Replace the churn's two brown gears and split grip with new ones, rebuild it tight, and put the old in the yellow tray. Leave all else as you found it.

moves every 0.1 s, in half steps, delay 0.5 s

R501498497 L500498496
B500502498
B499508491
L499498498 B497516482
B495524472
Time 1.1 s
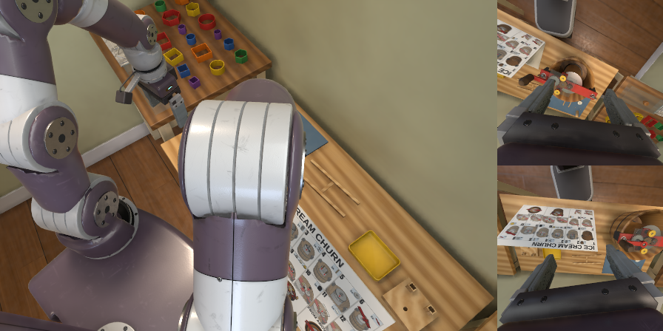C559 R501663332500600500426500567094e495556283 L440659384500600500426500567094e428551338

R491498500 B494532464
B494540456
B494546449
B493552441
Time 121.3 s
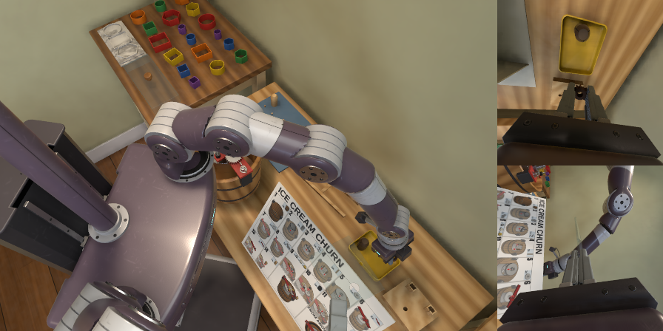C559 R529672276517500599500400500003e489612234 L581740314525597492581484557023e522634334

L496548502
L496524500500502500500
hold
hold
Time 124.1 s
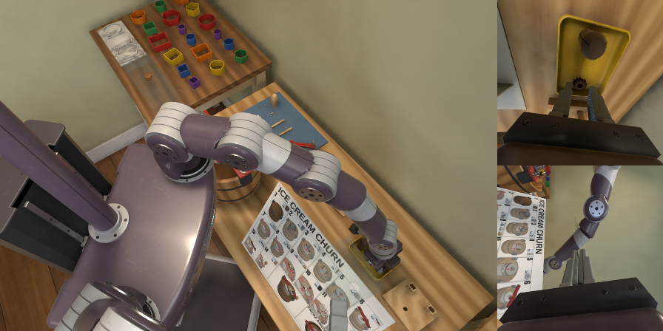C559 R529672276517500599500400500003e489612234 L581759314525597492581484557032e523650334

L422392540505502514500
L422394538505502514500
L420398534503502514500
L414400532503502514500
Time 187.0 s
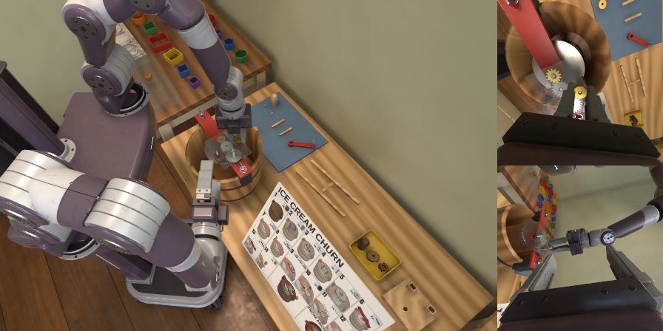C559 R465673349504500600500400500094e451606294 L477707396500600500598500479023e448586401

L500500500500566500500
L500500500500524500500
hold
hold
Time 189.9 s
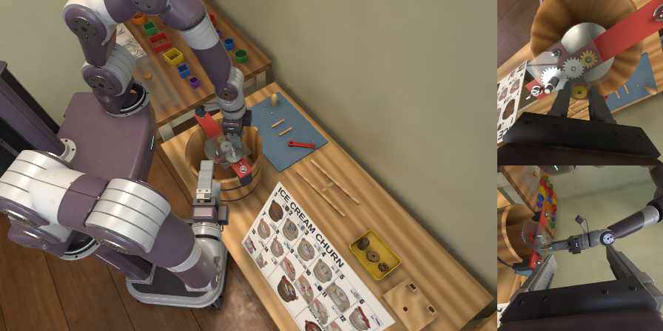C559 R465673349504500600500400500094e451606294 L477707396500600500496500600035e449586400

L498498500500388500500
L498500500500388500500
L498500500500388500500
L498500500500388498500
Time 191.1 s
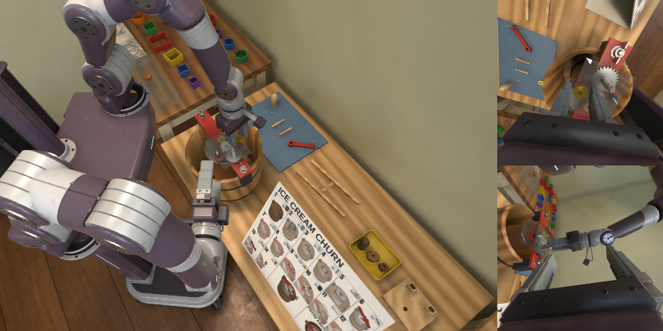C559 R465673349504500600500400500094e451606294 L477707396500600500438500421035e449586401

hold
hold
L500498500500508500500
L498498500500546500500
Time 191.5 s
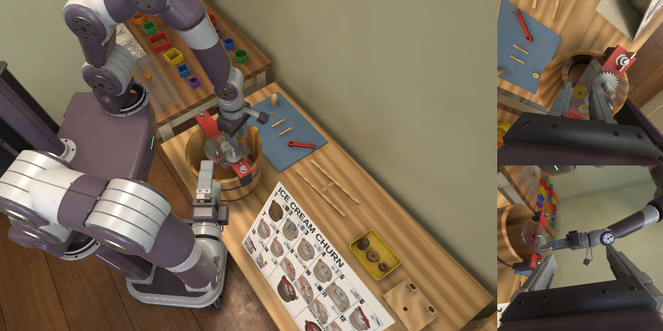C559 R465673348504500600500400500094e451606294 L477707396500600500442500419030e449586400

L498498500500588500500
L500498500500608500500
L500498500500612500500
L500498500500610500500
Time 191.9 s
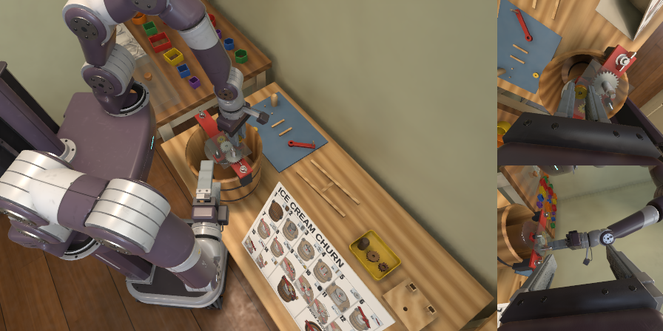C559 R465673349504500600500400500094e451606294 L477707396500600500440500420023e449587400

L500498500500610500500
Re502500500 L500498500500612500500e494504501
L500498500500610500500
L500498500500610500500
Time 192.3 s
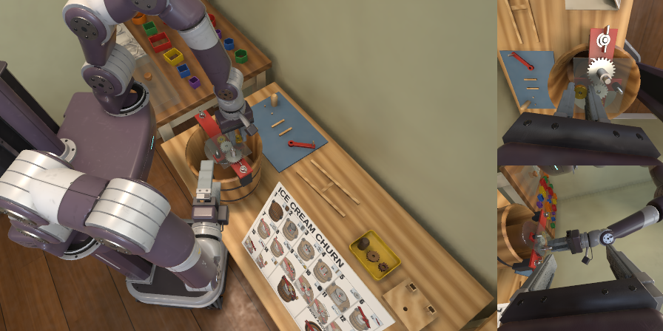C559 R465673349504500600500400500094e451606294 L477707396500600500402500481023e449587400

L500498500500612500500
L500498500500610500500
L500498502500612500500
L500498500500610500500
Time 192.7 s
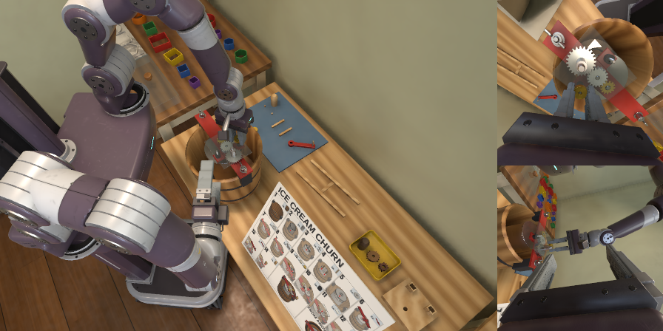C559 R465673349504500600500400500094e451606294 L477707396500600500420500560023e448587400

L500498500500610500500
L500498500500612500500
L500498500500610500500
L500498500500610500500
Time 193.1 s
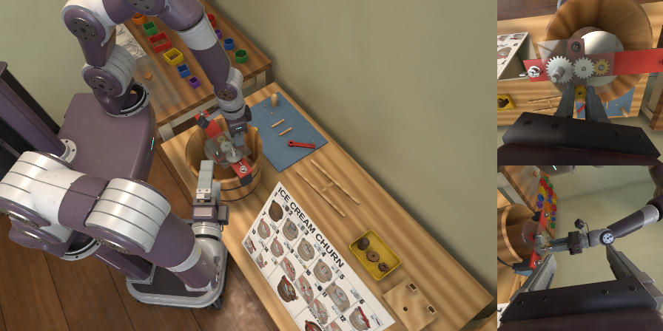C559 R465673349504500600500400500094e451606294 L477707396500600500491500600023e448587401

L498500500500610500500
L500500500500612500500
L500500500500610500500
L500500500500610500500
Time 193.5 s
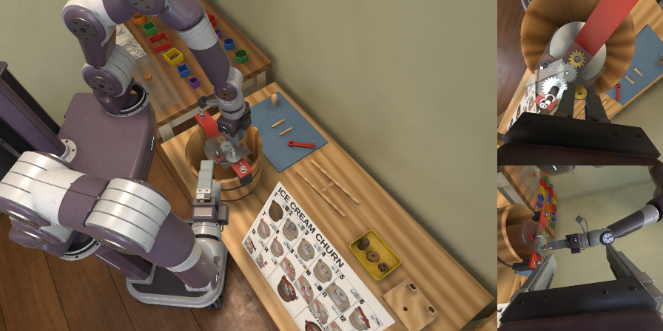C559 R465673349504500600500400500094e451606294 L477707396500600500568500573023e448587401

L500500500500610500500
L500500500500610500500
L500500500500612500500
L500500500500612500500
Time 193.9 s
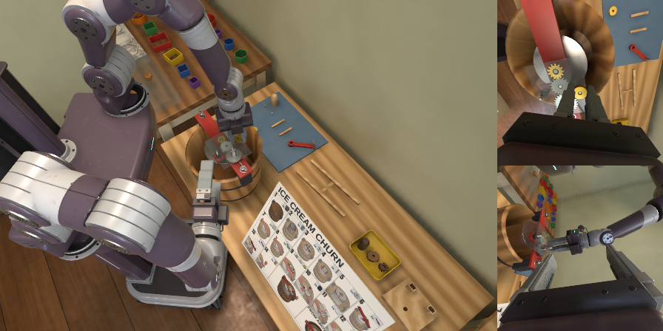C559 R465673349504500600500400500094e451606294 L477707396500600500600500499023e448587401

L500500500500604500500
L498500500500564500500
L498500500500522500500
hold
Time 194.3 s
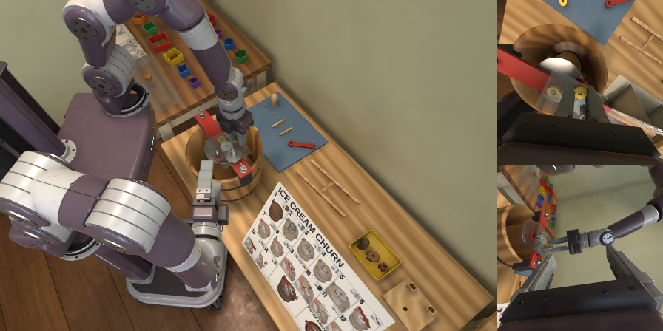C559 R465673349504500600500400500094e451606294 L477708396500600500567500426023e448587401

hold
L500500500500500500514
L500500500500500500512
hold
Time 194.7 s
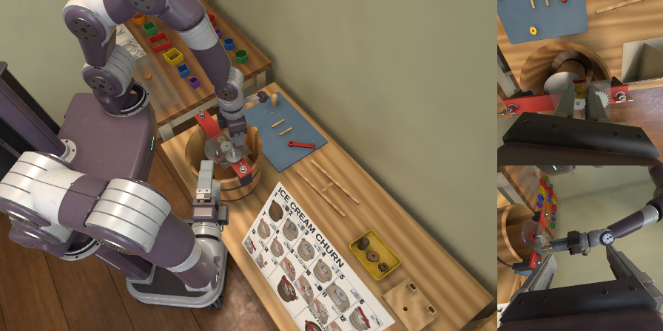C559 R465673349504500600500400500094e451606294 L477708396500600500523500403023e448587401

hold
L496498501500492500500
L496498501500452500500
L498498500500412498500
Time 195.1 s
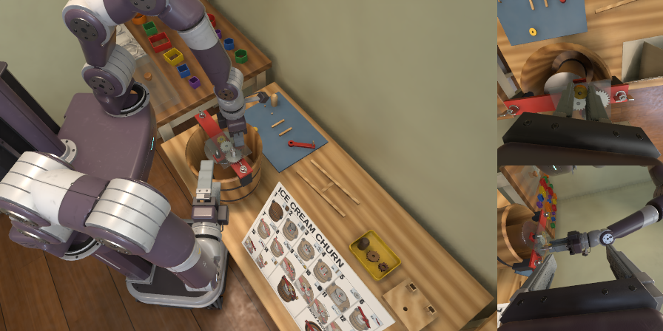C559 R465673349504500600500400500094e451606294 L478708396500600500523500403037e448587401

L498498500500392498500
L498498502500388500500
L498500502500388502500
L498500500500390500500
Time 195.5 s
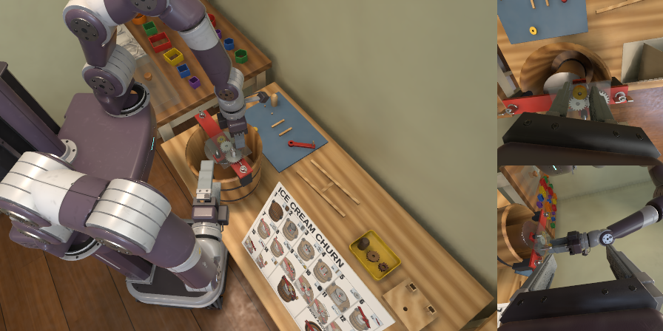C559 R465673349504500600500400500094e451606294 L477708396500600500537500407035e448587401

L498498500500388500500
L498498500500390500500
L498498502500388500500
L498498502500388500500
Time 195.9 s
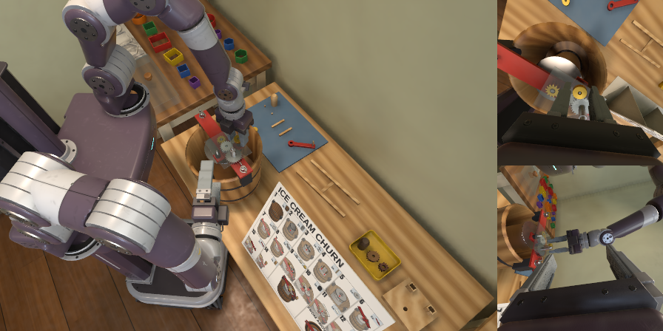C559 R465673348504500600500400500094e451606294 L477708396500600500593500463035e448587401

L498498502500388500500
L498498500500388500500
L498498500500390500500
L498498500500388500500
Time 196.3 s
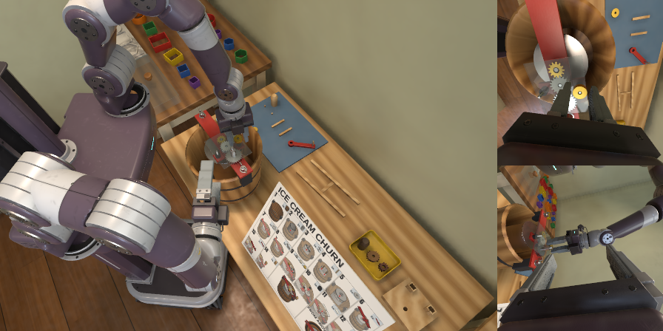C559 R465673348504500600500400500094e451606294 L477708396500600500590500544035e448587400

L498500502500390500500
L498500500500390500500
L498498500500390500500
L498498502500388498500
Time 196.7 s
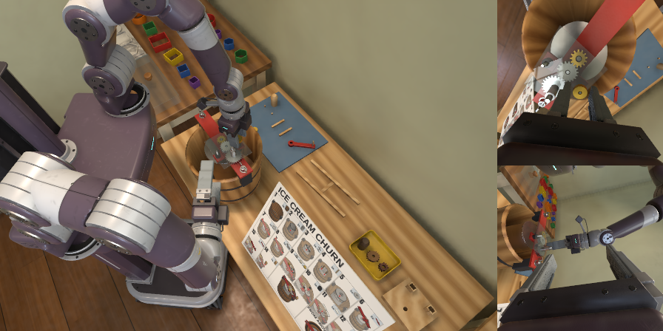C559 R465673349504500600500400500094e451606294 L477708395500600500527500596035e448587400

L500498502500390498500
L498498502500388500500
L498498500498388500500
L498498500500390498500
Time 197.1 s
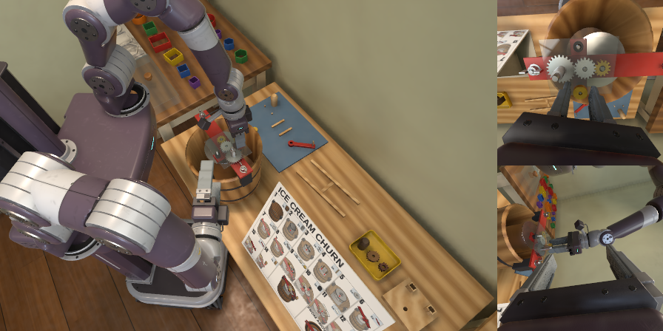C559 R465673349504500600500400500094e451606294 L477708395499600500447499585035e448587400

L498498500500388500500
L498498500500388500500
L500500500500388500500
L500500500500396498500
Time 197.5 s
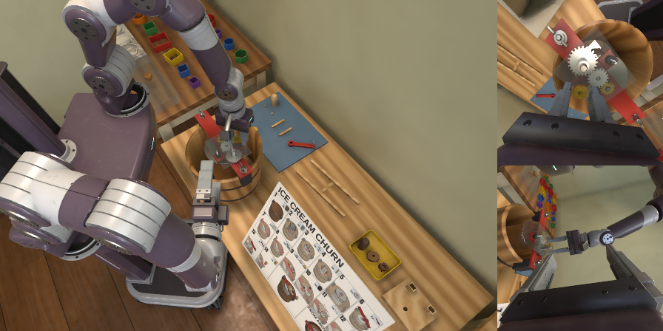C559 R465673349504500600500400500094e451606294 L477708396500600500402500518035e448587401

L498498502500434498500
L498498502500478500500
hold
hold
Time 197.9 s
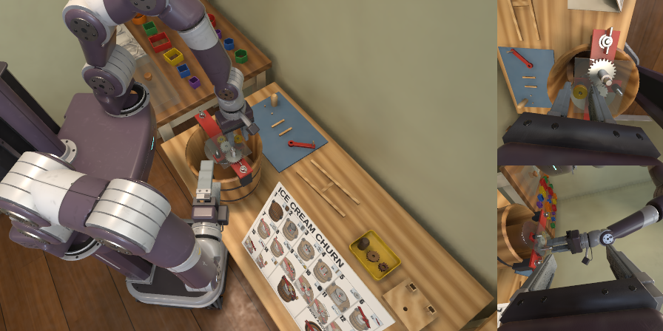C559 R465673348504500600500400500094e451606294 L478708396499600500421499439035e448587401

L498498500500502500465
hold
hold
hold
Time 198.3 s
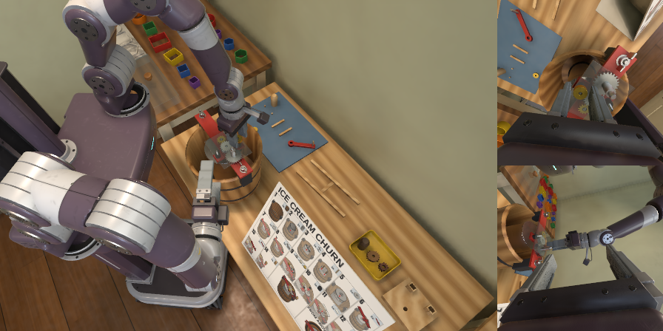C559 R465673349504500600500400500094e451606294 L478708396500600500442500419035e448587401

L498498502500506498500
L498498502500546498500
L498498502500590500500
L498498502500610500500
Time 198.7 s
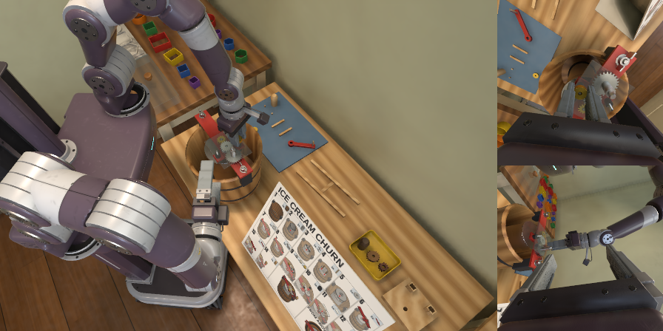C559 R465673348504500600500400500094e451606294 L477708396499600500441500419023e448587401

L498498502500612500500
L500500502500612500500
L500500502500614500500
L500500502500612500500
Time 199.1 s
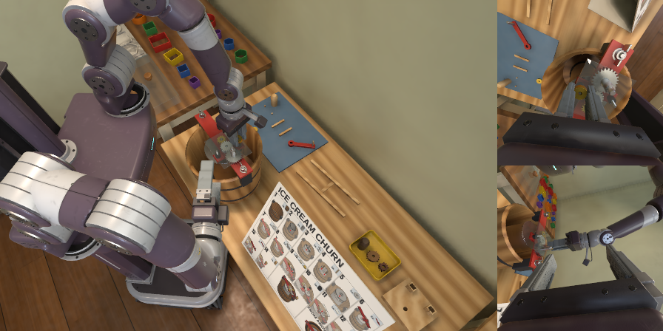C559 R465673348504500600500400500094e451606294 L477708396500600500418500443023e448587400

L500500502500612500500
L500500502500612500500
L500500502500612500500
L500500500500612500500
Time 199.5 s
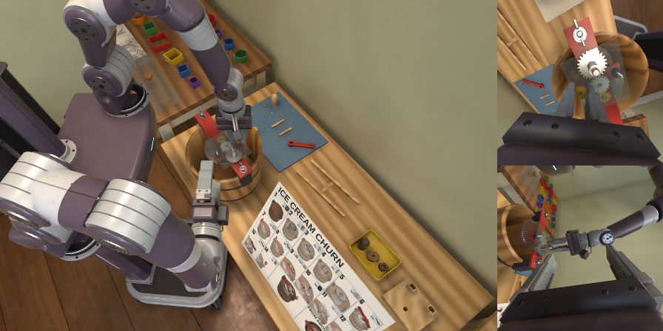C559 R465673348504500600500400500094e451606294 L477708395500600500403500524023e448587400

L500500500500612500500
L500500500500612500500
L502500500500614500500
L502500500500612500500
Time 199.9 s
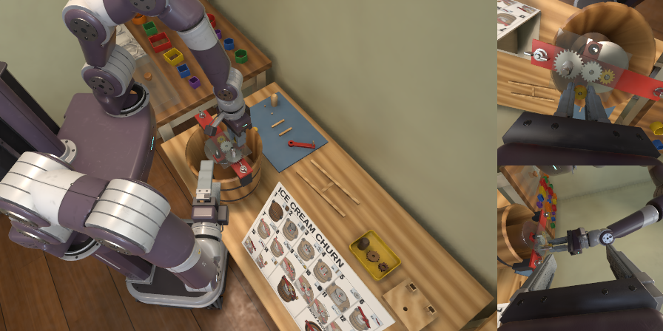C559 R465673348504500600500400500094e451606294 L477708395500600500454500589023e448587401

L502500500500612500500
L502500500500612500500
L502500500500612500500
L502500500500612500500
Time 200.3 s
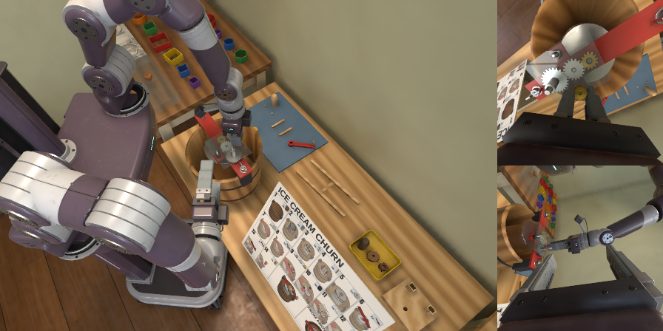C559 R465673349504500600500400500094e451606294 L477708396500600500536500593023e448587401

L502500500500616500500
L500498500500616498500
L500498500500616498500
L500498500500614498500
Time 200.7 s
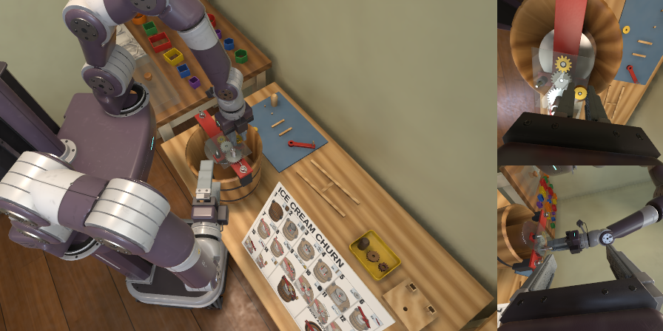C559 R465673349504500600500400500094e451606294 L477708396500600500593500537023e449587401

L500500502500608500500
L500500500500570500500
L498500500
hold
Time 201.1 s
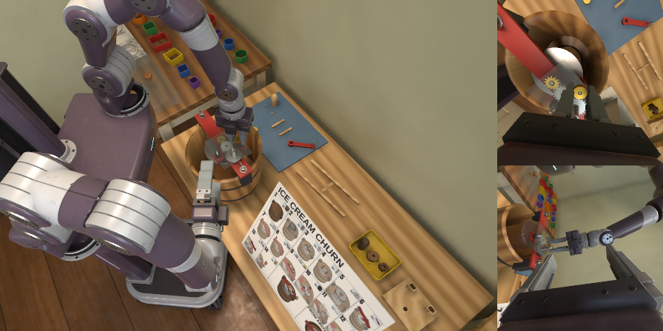C559 R465673348504500600500400500094e451606294 L477708396500600500589500455025e449587400

L498500500498502500500
hold
hold
L498500500500540498500
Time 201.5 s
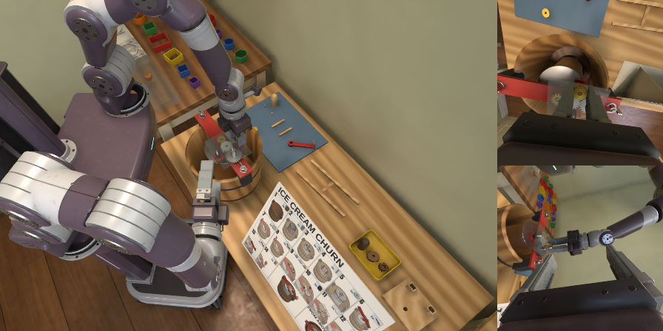C559 R465673349504500600500400500094e451606294 L477708396500600501556501417025e449587400

L498500500500572498500
L498500500500554500500
L498500500500520500500
hold
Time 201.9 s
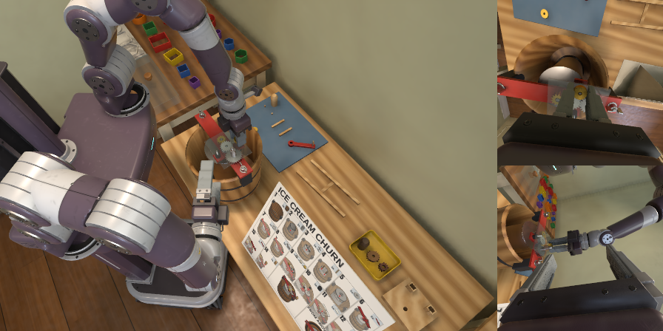C559 R465673349504500600500400500094e451606294 L477708396500600500555500417025e449587401

hold
L498500502500500500514
L498500502500500500512
hold
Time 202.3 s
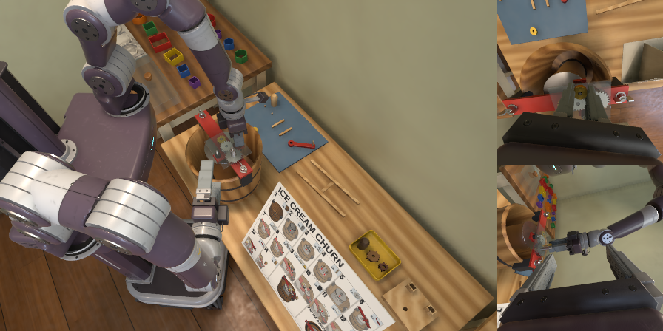C559 R465673349504500600500400500094e451606294 L477708396500600500523500403023e449587400

L498498500
L498486500
L498466500
L501456508500494500500
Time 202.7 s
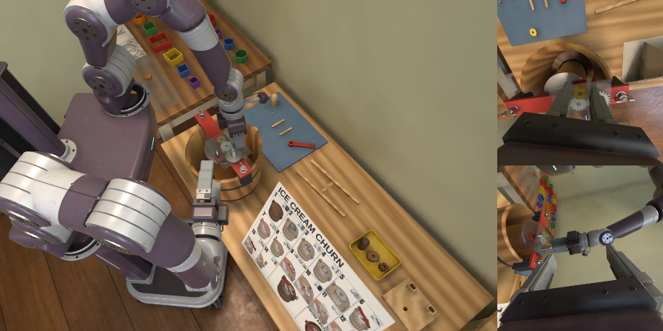C559 R465673348504500600500400500094e451606294 L477708396500600500522500403035e449587400

L506458521500486500500
L518476548500466500504
L533500577500440500500
L540524598500416500500
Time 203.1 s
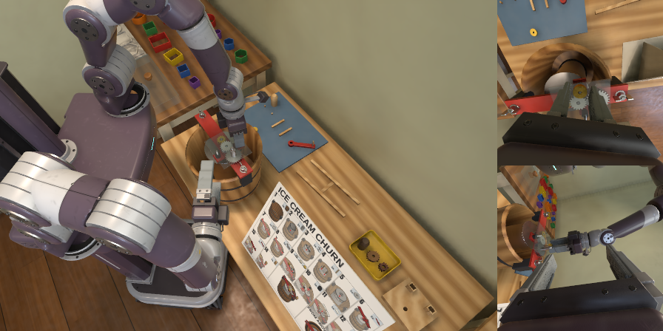C559 R465673349504500600500400500094e451606294 L477705396500600500523500403035e446585401

L537546606500400500500
L529560604502392500500
L522568597502388500500
L516574586502388498500
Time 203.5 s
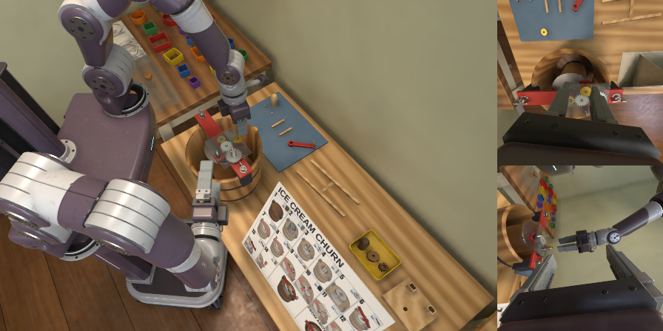C559 R465673348504500600500400500094e451606294 L481700406500600500547500412039e445583407

L511578575504386499500
L506580562504388499500
L503582553502388498500
L496584544502388498500
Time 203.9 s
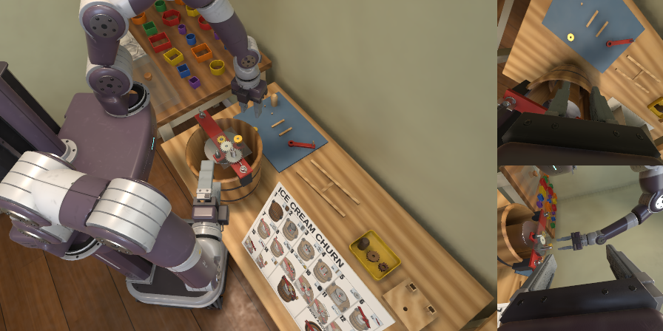C559 R466673349504500600500400500094e451606294 L488712427499600499595500470039e456593420

L492586537502388498500
L487586530502394498500
L484584522502402498500
L485572514500424498500
